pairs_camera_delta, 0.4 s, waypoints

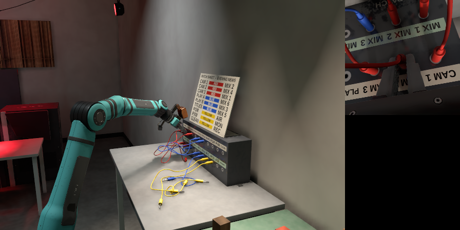R 74 100 1698, 69 62 38, -34 -19 92, 13. Camera 604, -1 -98 -20

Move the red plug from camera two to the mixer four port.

position x=-15 y=+1 z=-6 rotation rx=+0.1 ry=-0.1 rz=-0.1 grip=-13
